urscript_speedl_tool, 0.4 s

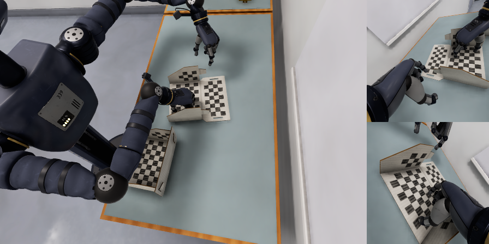R -101 748 475, 0 100 0, 87 0 49, 47, tips 14 4 124, 15 90 124, 6 43 74, -10 41 66, -21 39 60. L -9 675 662, -21 96 -18, -65 0 76, 46, tips 16 -6 123, 15 -90 124, 6 -44 74, -10 -40 66, -21 -39 60. Camera 764, -12 88 47, 99 14 0

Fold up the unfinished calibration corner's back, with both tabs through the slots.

speedl(in_tool([0.000, 0.000, 0.000, 0.00, 0.00, 0.00]), a=5) # right
rq_move(169) # right
set_thumb([0.000, 0.000, 0.000]) # right
set_index([0.000, 0.000, 0.000]) # right
set_middle([0.000, 0.000, 0.000]) # right
set_ring([0.000, 0.000, 0.000]) # right
set_little([0.000, 0.000, 0.000]) # right
speedl(in_tool([-0.025, -0.138, 0.017, -0.19, -0.16, 0.66]), a=5) # left
rq_move(130) # left
set_thumb([-0.001, 0.002, 0.003]) # left
set_index([0.000, 0.000, 0.000]) # left
set_middle([0.000, 0.000, 0.000]) # left
set_ring([0.000, 0.000, 0.000]) # left
set_little([0.000, 0.000, 0.000]) # left
